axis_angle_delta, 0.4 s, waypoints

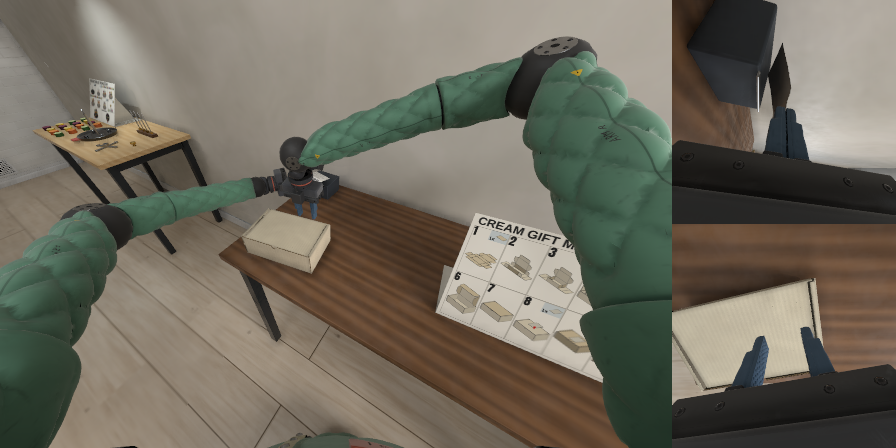R 717 96 162, 8 -3 -100, -35 -94 0, 40. L 1021 145 111, 35 -94 0, 0 0 100, 0. Base. Head 0 41. Camera 150 3 624, 74 0 -67, 0 -100 0

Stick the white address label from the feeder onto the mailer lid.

right position: 0.0 0.1 0.0; rotation: 0.15 -0.97 -0.17 0.3
left position: -0.7 0.4 1.2; rotation: 0.35 0.04 -0.94 0.2; gripper: 0.0
base: 0.0 0.0 0.0
head: 0.5 0.1
